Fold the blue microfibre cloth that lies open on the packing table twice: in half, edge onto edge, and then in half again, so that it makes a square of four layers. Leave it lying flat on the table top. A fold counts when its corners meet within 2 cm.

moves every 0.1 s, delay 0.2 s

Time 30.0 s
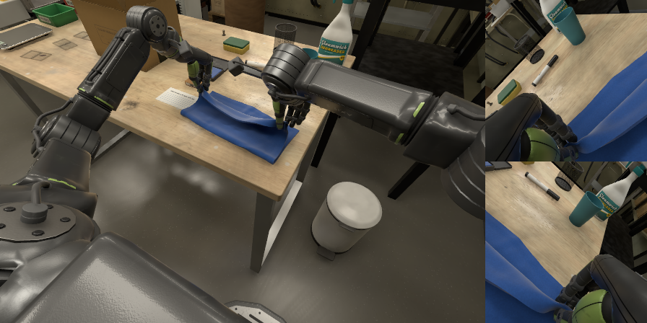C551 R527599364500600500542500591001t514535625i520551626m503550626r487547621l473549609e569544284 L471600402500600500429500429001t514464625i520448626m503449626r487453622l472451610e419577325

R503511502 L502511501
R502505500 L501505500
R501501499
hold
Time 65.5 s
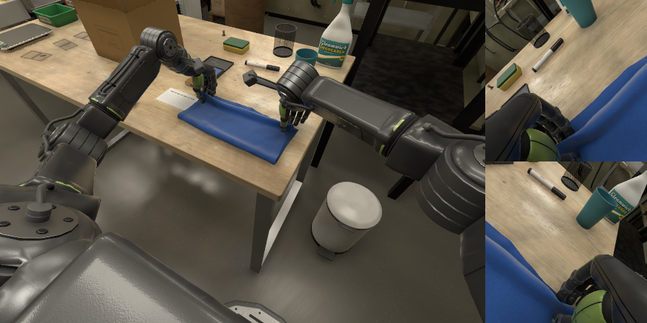C551 R531609373497600502537499593013t516531625i521558626m504561625r488561621l472563609e567553284 L471609405500600500439500421013t515470625i521440626m504442626r487439622l472438609e420581324

Rt499506500i500492498m500495500r500495500l500495500 Lt500494500i500506500m500506499r500505500l500505500
Rt500507499m500495500r500495500l500495500 Lt500494499i500507499m500507499r500505500l500505500
Rt500508499m500495500r500495500l500495500 Lt500492499i500507498r500505500l500505500
Rt500504499i499497499m500495500r500495500l501495500 Lt500493498i500504498m500503498r500507500l500506500
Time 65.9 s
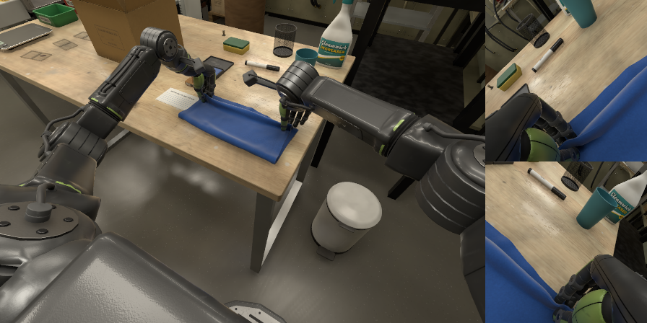C551 R531609373497600502537499593004t515534625i522552626m504555625r487554622l472557609e567553284 L471609405500600500439500421004t515466625i521446626m504448626r487445622l472444609e420581324

Rm500494500r500495500l501495500 Lt500486496i499507498m500504497
Rt500509498i499495499m500498499 Lt501480493i499510496m501506496
Rt501516496i499491497m500498498 Lt502479493i499512496m501507497
Rt501522493i499488496m501496497
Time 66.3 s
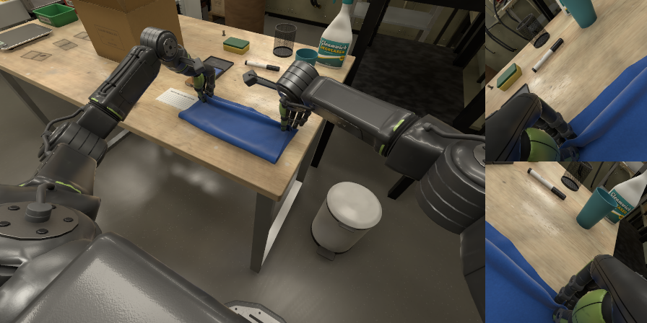C551 R531609373497600502537499593002t515534626i521552626m504550627r487548622l472550609e567553284 L471609405500600500439500421002t515465625i521448626m503449626r487452622l472450609e420581324

Rt502523492i499488495
Rm501494497
hold
Ri497487495
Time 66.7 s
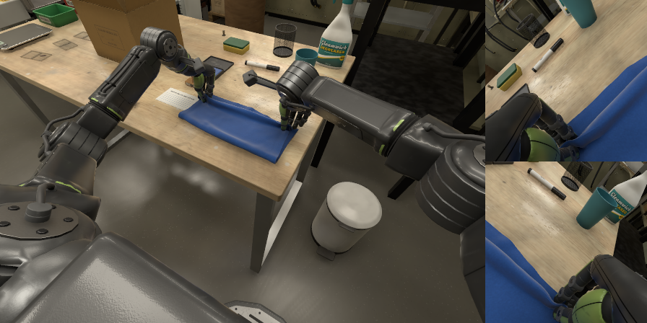C551 R531609373497600502537499593000t516537626i523552626m504551626r487547622l473549609e567553284 L471609405500600500439500421001t515465625i522449626m504449627r487453622l472451609e420581324

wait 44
R500497498 L500497498
R498490495 L499490496
R496480491 L497482492501500499500
R493471484501500500500e508490499 L494475487
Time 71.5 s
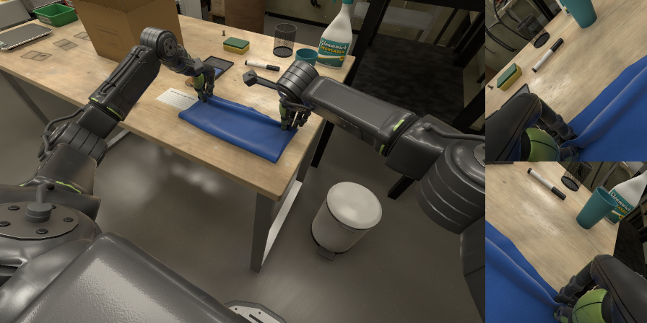C551 R531608373497600502537499593000t516537625i521553626m504551626r487547622l473549609e567553284 L471609405500600500439500421001t515465625i522449626m504449627r487453622l472451609e420581324

R490467479e509486498 L491471483502500499500
R488466475502500499500e509482497 L489470479502500499500e478487491
R485467471 L487474476502500499500
R482471467502500499500 L485478473502500498500
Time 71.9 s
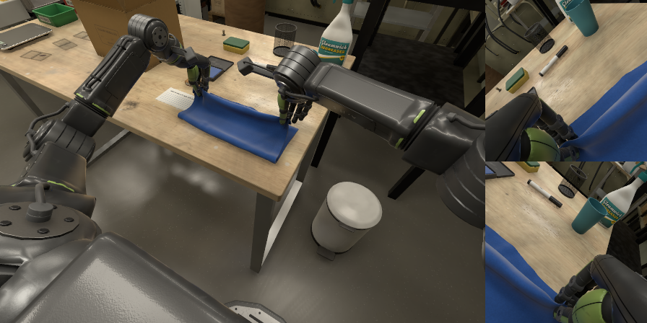C551 R528597368497600503537498593000t516537625i521553626m504551626r487547622l473549609e571547283 L469599401501600502439502421001t516465625i522449626m504449627r487453622l472451609e415578322

R482478466502500499500 L484484471501500498500
R484484470502500499500 L486488475501500499500
R486490475501500499500 L489493479501500499500e474476480
R488493478501500499500 L490495481501500498500e476477479
